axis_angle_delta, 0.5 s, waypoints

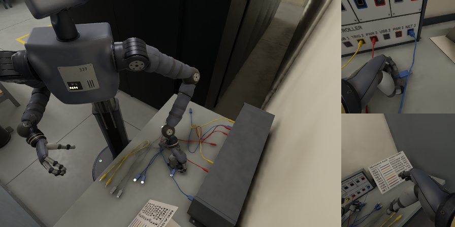R 315 -116 242, 22 86 -46, 97 -14 20, 96, tips 15 -12 123, 21 106 124, 4 106 125, -13 107 122, -28 104 102. L 366 349 3, 38 -32 -87, -65 -76 0, 15, tips 17 -26 107, 18 -68 108, 7 -43 74, -10 -40 66, -22 -39 60. Base. Camera 749 209 979, -62 16 -77, 22 98 3

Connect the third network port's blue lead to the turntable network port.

right position: 0.0 0.0 0.0; thumb: 0.0 0.0 0.0; index: 0.0 0.0 0.0; middle: 0.0 0.0 0.0; ring: 0.0 0.0 0.0; little: 0.0 0.0 0.0
left position: 1.1 -1.0 -0.2; rotation: -0.06 0.16 0.99 0.2; gripper: 1.5; thumb: 0.0 0.0 0.0; index: 0.0 0.0 0.0; middle: 0.0 0.0 0.0; ring: 0.0 0.0 0.0; little: 0.0 0.0 0.0
base: 0.0 0.0 0.0
